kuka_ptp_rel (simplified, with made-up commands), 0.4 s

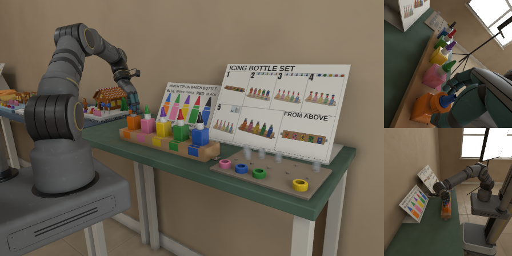R joints -55 43 -13 64 -12 104 145, 396 268 116, 0 0 -100, -21 -98 0, 42, tips 12 12 104, 20 66 105, 6 67 105. Torso joints 509. Base. Camera -98 -661 329, 62 74 -28, 76 -65 -4

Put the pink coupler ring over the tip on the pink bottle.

PTP_REL {A1 1.79, A2 -9.55, A3 -1.98, A4 7.13, A5 -3.05, A6 0.79, A7 -4.93}
GRIP(43.8)
SET_thumb({thumb_x 1.2, thumb_y -0.9, thumb_z 0.0})
SET_index({index_x -0.5, index_y 1.6, index_z 0.0})
